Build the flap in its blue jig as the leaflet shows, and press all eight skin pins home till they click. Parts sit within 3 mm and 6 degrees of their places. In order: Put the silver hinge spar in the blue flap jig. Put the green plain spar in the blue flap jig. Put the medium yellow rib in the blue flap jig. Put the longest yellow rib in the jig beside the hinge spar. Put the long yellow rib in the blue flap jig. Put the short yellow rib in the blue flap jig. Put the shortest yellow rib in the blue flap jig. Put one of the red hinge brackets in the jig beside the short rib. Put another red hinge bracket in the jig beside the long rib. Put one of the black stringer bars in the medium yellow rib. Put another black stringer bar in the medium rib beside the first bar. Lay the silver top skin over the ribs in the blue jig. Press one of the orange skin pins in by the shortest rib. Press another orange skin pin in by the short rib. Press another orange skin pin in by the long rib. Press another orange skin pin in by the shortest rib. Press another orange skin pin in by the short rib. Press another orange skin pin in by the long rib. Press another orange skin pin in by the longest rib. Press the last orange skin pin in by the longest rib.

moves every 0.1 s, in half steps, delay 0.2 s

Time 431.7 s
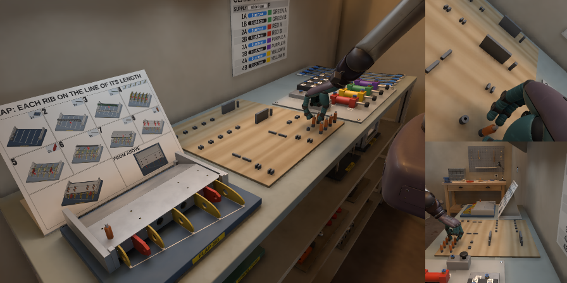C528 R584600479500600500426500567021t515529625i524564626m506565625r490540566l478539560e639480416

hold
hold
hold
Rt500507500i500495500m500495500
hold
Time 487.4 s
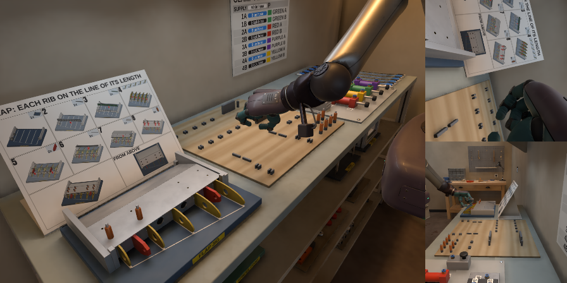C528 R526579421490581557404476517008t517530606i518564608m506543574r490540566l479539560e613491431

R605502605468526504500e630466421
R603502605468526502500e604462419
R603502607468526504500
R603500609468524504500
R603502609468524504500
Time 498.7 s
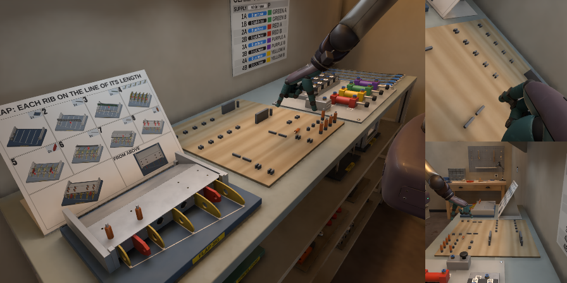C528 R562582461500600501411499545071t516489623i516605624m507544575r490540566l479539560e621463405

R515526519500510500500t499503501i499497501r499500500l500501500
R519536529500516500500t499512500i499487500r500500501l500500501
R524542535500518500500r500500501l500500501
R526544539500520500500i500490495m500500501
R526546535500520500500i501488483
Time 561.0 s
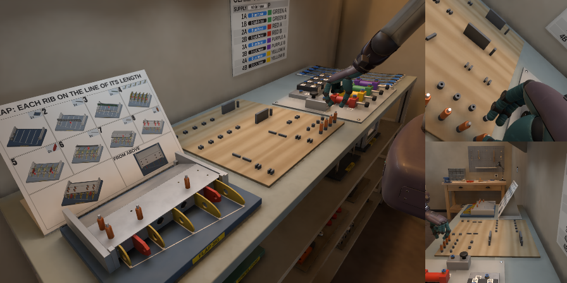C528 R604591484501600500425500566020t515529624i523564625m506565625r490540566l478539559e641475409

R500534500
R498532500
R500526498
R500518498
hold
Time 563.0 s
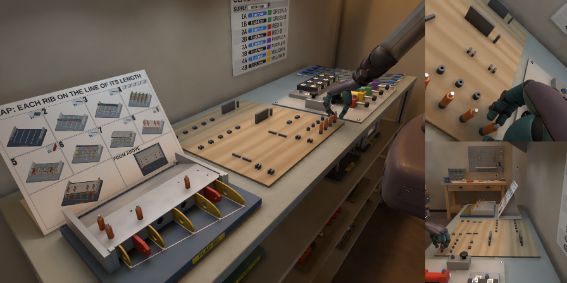C528 R605601485501600501426500567020t515529624i523564625m506564625r490540566l478539559e646483414

Rt500504500i500496500m500495500
Rt500504500i500495500m500495500
Rt500504500i500495500m500495500
Rt500504500i500495500m500495500
Rt500501500i500498500m500499500
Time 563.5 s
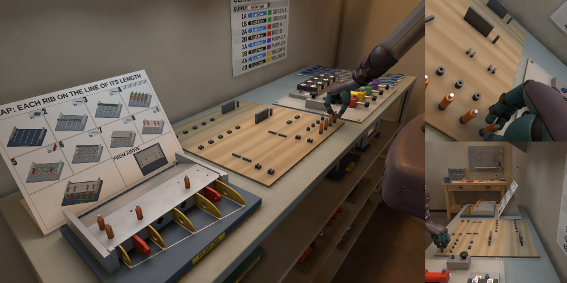C528 R605601485500600500426500567008t515535624i523559625m506559625r490540566l478539559e645483414

Rt500505498i499498499m500498498r500500499
Rt501508497i499497499m500497498r500500497l501501498
hold
Rt500508498i500496499m500496499r500500497l501500497
Rr500500497l500500498
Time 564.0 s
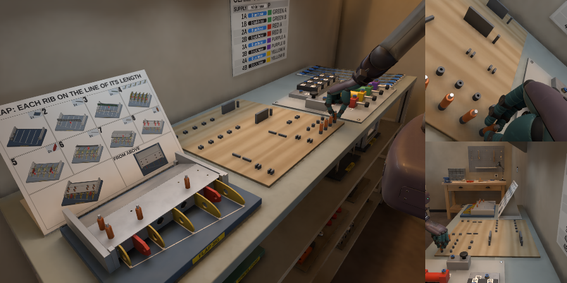C528 R605601485500600500426500567004t515537624i523556626m506556625r490540564l479539559e645483414

Ri499496498m500496498l500500498
Rr500500497l500500498
hold
Rt501507498i499497499r500501498l500501498
hold
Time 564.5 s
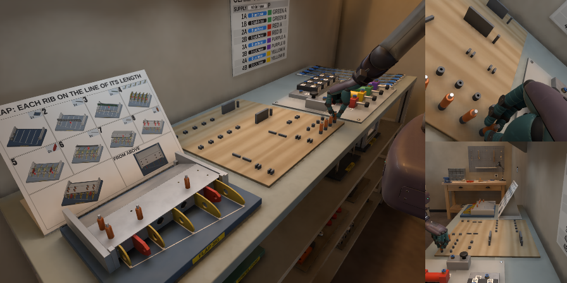C528 R605601485500600500426500567003t515537624i524555625m506556625r490540560l479540555e645483414

hold
R500496498r500501499l500501499
R500494498
hold
R500494498
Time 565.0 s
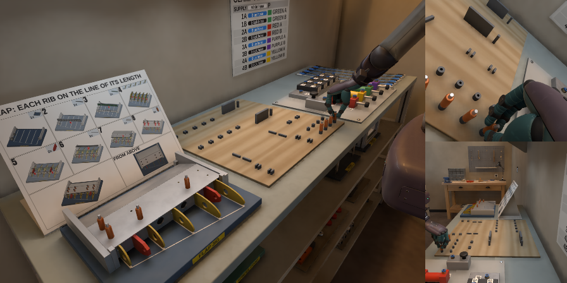C528 R605601485500600500426500567003t515537624i524556625m506556625r490541558l478541553e645483414

R500494498
R500494498
R500492498
hold
hold
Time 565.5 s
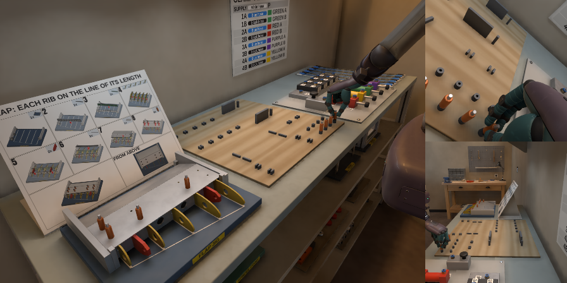C528 R605600485500600500426500567003t515537624i524556625m506556625r490542558l478542552e645482414

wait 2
R500496498
R500492498
R500488498
R500482498
R500476496
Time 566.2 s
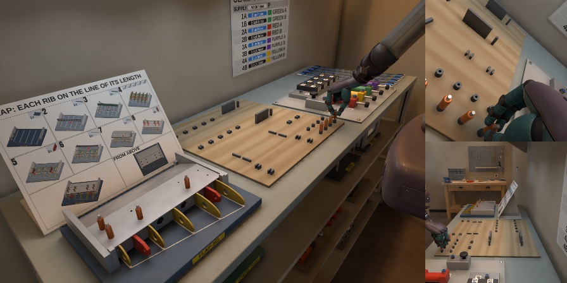C528 R605599485500600500426500567003t515537624i524556625m506556625r490542558l478542552e645481413

R500470496
R500468496
R498466498
R498458498
R496450494
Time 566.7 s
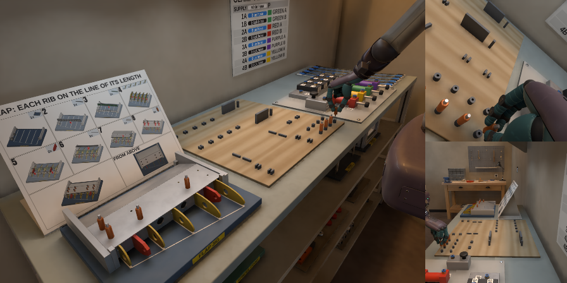C528 R605596485500600500426500568003t515537624i524556625m506556625r490542558l478542552e643478411

R483448481500496500500
R466450468500492500500
R448456455500490500500
R435464445500486500500
R421474434500480500500
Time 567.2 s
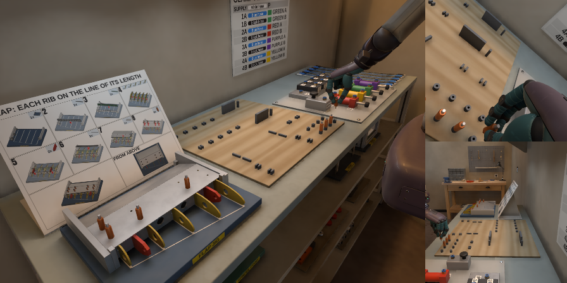C528 R603586483500600500425500566003t515537624i524556625m506556625r490542558l478542552e640472407

R408482424500474500500e471472479
R400488415500470500500
R393492409500468500500
R391494407500466500500
R389494407500466500500
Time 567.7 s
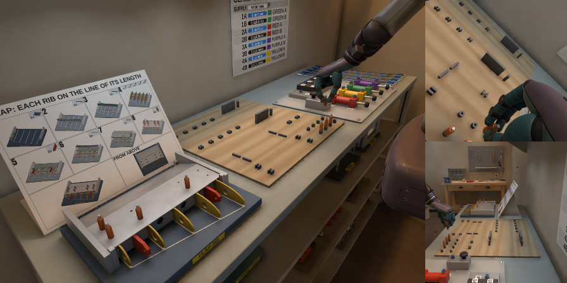C528 R588581471500600500417500556003t515537624i524555625m506556625r490542558l478542552e635466402

R389494407500466500500
R389494405498466500500
R391494405498466500500
R391492405498466502500
R391494405500466502500
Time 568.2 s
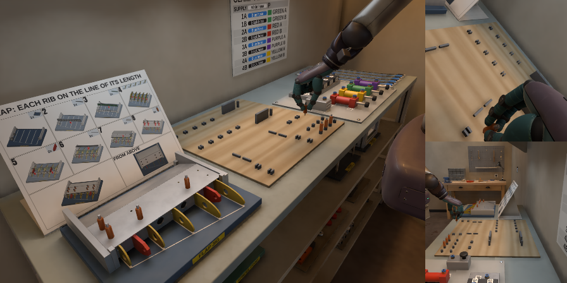C528 R566580454501600500407500536003t515537624i524555625m506556625r490542558l478542552e629463401

R389494407500466502500
R391492409500466500500
R393488411500466500500
R395490411500466500500e430492503
R397492409500466500500
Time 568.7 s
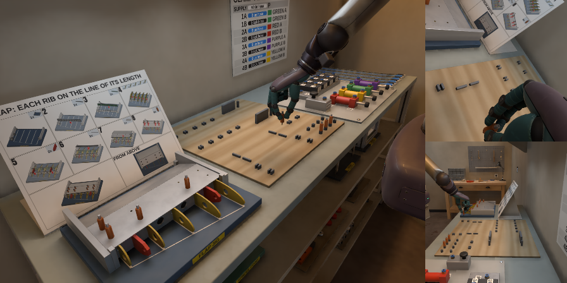C528 R545579437500600500401500514003t515537624i524555625m506556625r490542558l478542552e620462403

R395494407500466500500
R393496407500468500500
R391494407500468502500
R389492409498468502500
R391490407498466502500
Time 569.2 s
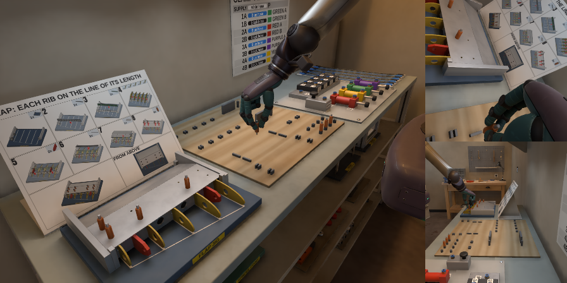C528 R524578420501600500400501491003t515538624i524555625m506556625r490542558l478542552e605461404

R391490407500466500500
R393492407500466500500
R393492407500466500500
R393494409500466502500
R393494409500464502500e403528485
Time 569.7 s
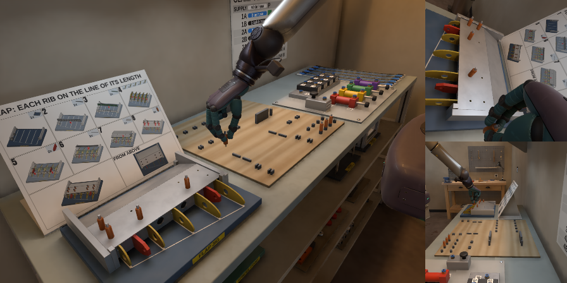C528 R502577402501600500405501469003t515538624i524555625m506556625r490542558l478542552e588463404

R393498409500462502500e401534483
R393500409500462500500
R393504409500462500500
R393506411500462500500
R400510415500464502500
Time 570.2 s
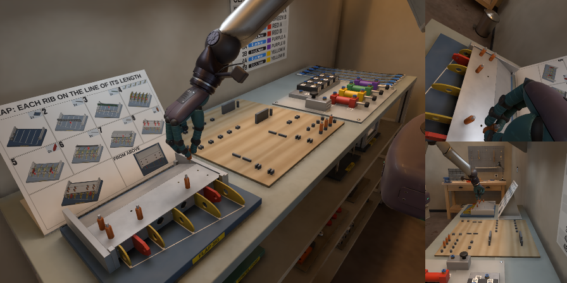C528 R481576385501600500415501447003t516538624i524555625m506556625r490542558l478542552e570468401

R406512419498468502500
R418520428498478502500
R429526437500486502500
R446532451500492502500
R458534462500494502500
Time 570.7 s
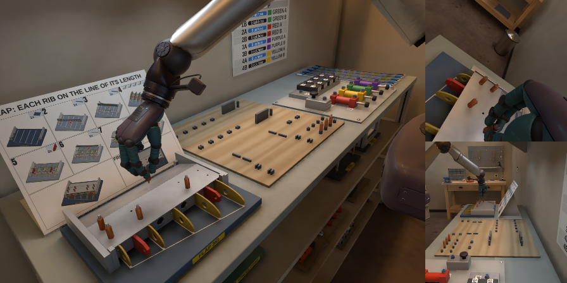C528 R460579369501600500430500429003t516538624i524555625m506556625r490542558l478542552e551479397

R477534477
R489530487
R500524494
R504518496
hold
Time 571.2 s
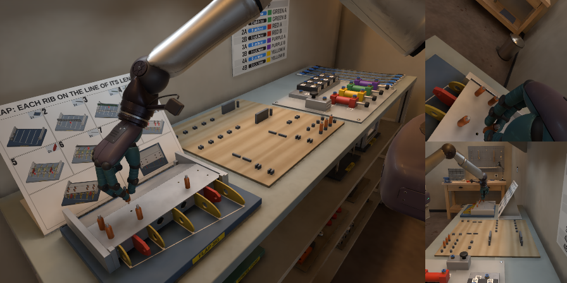C528 R452585362501600500433500426003t516538624i524555625m506556625r490542558l478542552e542487394

hold
hold
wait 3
R504498502
R506498504
hold
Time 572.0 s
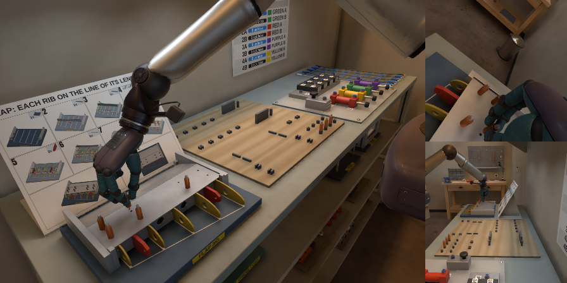C528 R452588362500600499433500426003t516538624i524555625m506556625r490542558l478542552e542488394

hold
hold
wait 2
R504500502498500498500t500508497i500497499r500501500
hold
R504502502
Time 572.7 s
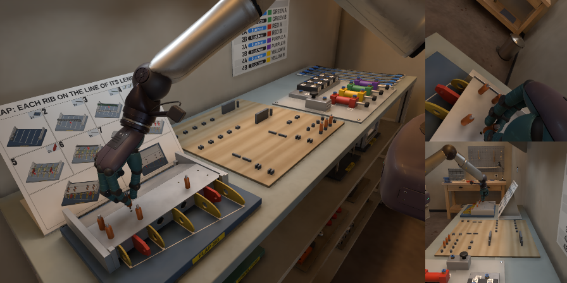C528 R452588362500600499433500426003t516538624i524555625m506556625r490542558l478542552e542488394

R502504500
R502504500
R502504500
R502504500
R502504500
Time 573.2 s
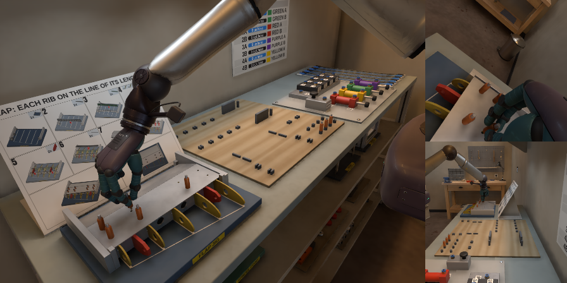C528 R452589362501600499433500426002t516538624i524555625m506556625r490542558l478542552e542489395

R502504500
R504504500
R504504500
hold
hold
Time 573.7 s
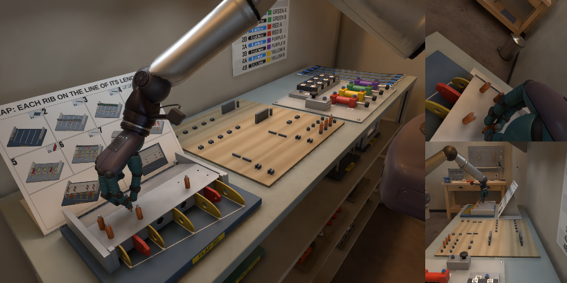C528 R452590362501600499433500426002t516538624i524555625m506556625r490542558l478542552e541490395

hold
Rt500508498
R504502500t500509497i499496499m500495498r500500499
R504504502l500500499
R504506502r500501499
Rm499494498
hold
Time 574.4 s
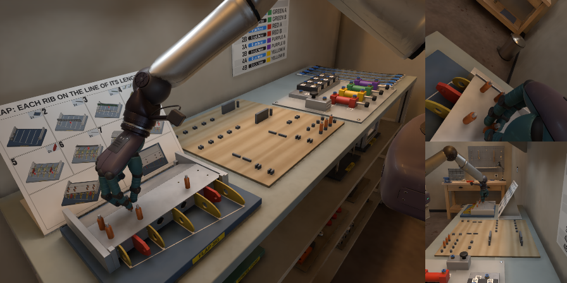C528 R452590362501600499433500426002t516539624i524555626m506556625r490542557l478542551e541490395

R504504500
R504506500
hold
hold
hold
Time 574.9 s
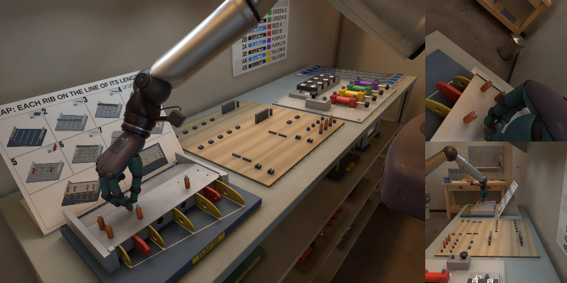C528 R452591362501600498433500426001t516539624i524555625m506556625r490543556l478542551e541490395

R504506500
hold
hold
R504502500t500504499i499498499m500497499
R506500502t500501500i500499500m500499500
R506498500t500498500i500502500m500502500
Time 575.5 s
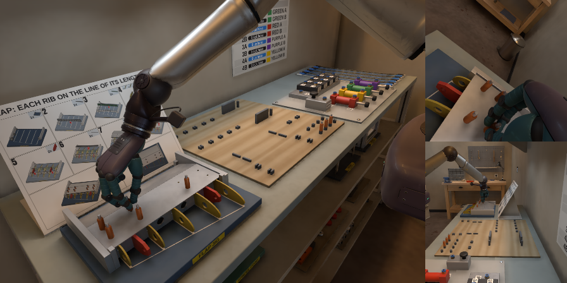C528 R452591362501600499433499426001t516539624i524555625m506556625r490543556l478542551e541491395

R506496500t500496500i500504500m500504500
R504494500t500494500i501509500m500507500r500499502l500499501
R502488500t499494500i500508500m500507500r500498504
R502482500i499504500m501504500r500500504l501498505
R502476500i499500500m501500500r500500504l501499504
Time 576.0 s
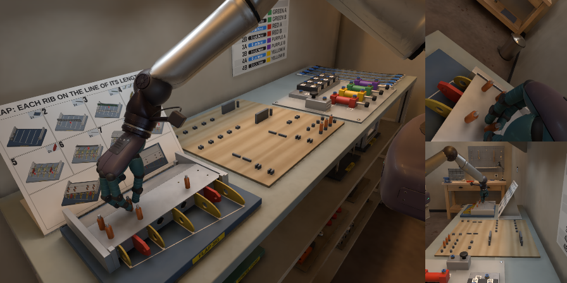C528 R453591362501600499433500426010t516535624i525560625m505560625r490543557l478541551e541490395

R502472500r500500503
R502470500l500500502
R502470500r499500502
R502472500l500500502
Rl500500502
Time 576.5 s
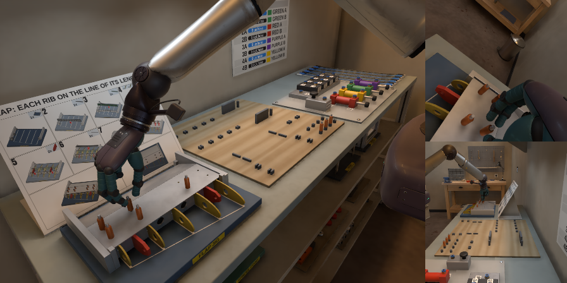C528 R453587362501600499433500426017t515531624i524563625m506563625r490542563l479540556e542488394

Rr500499501
hold
Rl501500501
Rr500499501
hold
Rt500503501i500495500m500495500
R504496500
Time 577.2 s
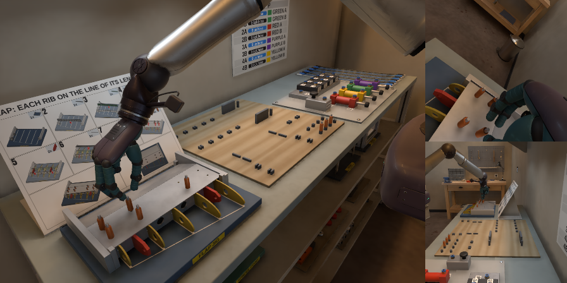C528 R452584362501600499433500426017t515531624i524563625m506563625r490541566l479539559e543486394

Rt500504500i500494500m500495500
R504496498t500506500i500494500m500495500
Rt500506500i500494500m500495500
Rt500505500i500494500m500494500
Rt500506500
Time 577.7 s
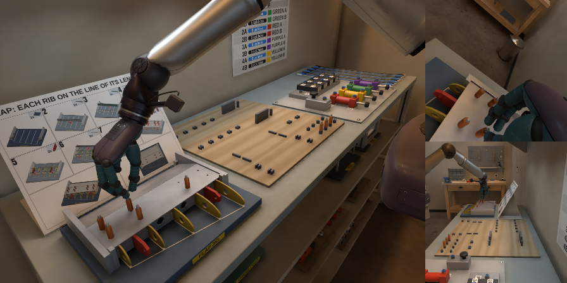C528 R453583362501600499433500426006t515536625i524556626m506556626r490540566l479539560e543486394

Rt500507498i499495498m500496498
Rt501512496i498494497m499494497r500500498l500500498
Rt502516494i498493497m499492496r500500497l500500497
Rt503523490i497490496m499489495
R502498500t503521491r500500497l501500497
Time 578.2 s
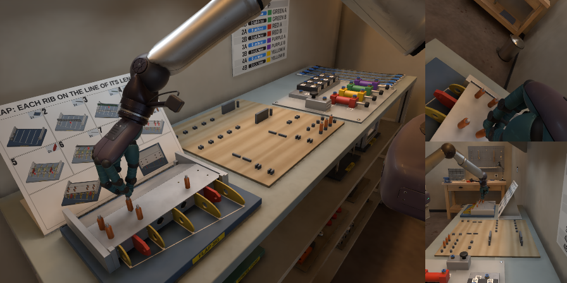C528 R453583362501600499433500426000t515543624i524550625m506550625r490540565l479539558e543486394

R500500498t501514494i497493497m498493496r500500497
Rt500508497i498496498m497497498l500501498
R500502498t500511496i498495498m498495497r500501498
R502502498t502518492i497491496m499492495l500501499
Rt502519492i497490496r500501498l500501498
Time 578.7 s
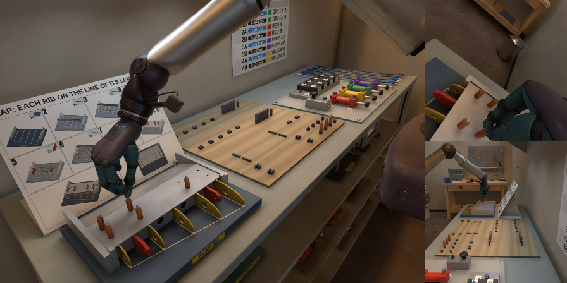C528 R452583362501600499433500426000t515544624i524550625m506550625r490540560l479540555e543486394

Rt502519492m500491495r500501498
R504500500t503520491i497489495m501491495r500501498l500501498
Rt502517492i497490496m500492496r500501498
Rt501513495i497493497m499494497r500501499
Rt500512495l501499500
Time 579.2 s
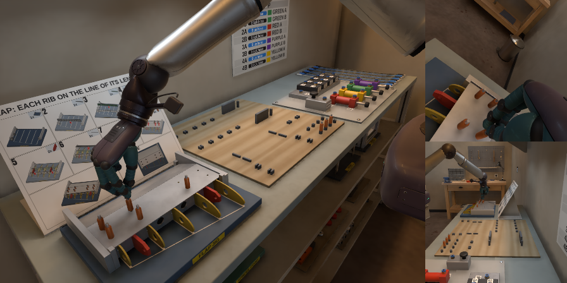C528 R452584361501600499433500426000t516546624i525550625m508549624r490542557l478542552e543487394

Rt501513495i497492497r500500501l501499501
R502502500m499494497
R502508500t501512495i497492497
R502514500t500510496i497493497m499495498
R504516500m499495497r500500501l500500501
R504518500t501511495
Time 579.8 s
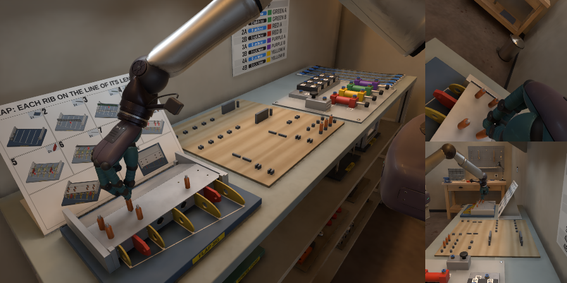C528 R452585361501600499433500426000t516546624i524551626m507549625r490542558l479541552e542487394

Rt501513495i497491497m499494497
R504514502t501515494i497489496m499492496r500500499
Rt501514494i497489496l500500499
Rt501509496i498492496m500495497
R504508502i498493497
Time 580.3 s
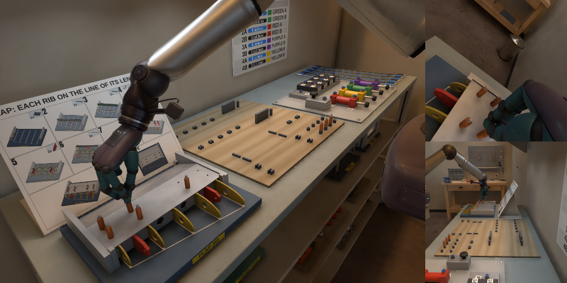C528 R452586361501600498433499426000t516547623i524551626m506549625r490542559l478541553e542488394

R504510502t501511495i497492496m500494496r500500501l501500501
Rt502517492i496489495m499491495r499500500l501500500
R504512502t502518492i496488495r500501499
Rt502518492m500491495r500501498l500501498
Rt502515493i497488496m501493497
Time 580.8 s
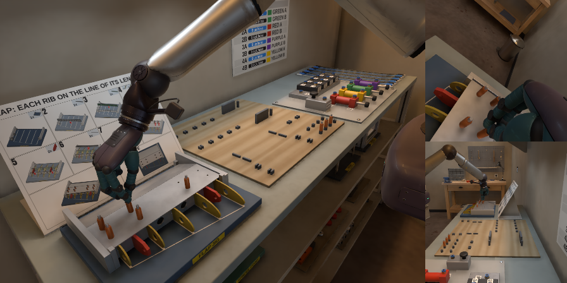C528 R452586361501600498433499426000t516547623i524551626m505549624r490542558l479541553e542488394

Rt503509495
R502506496m500499500
Rr500500499
hold
Ri496494497
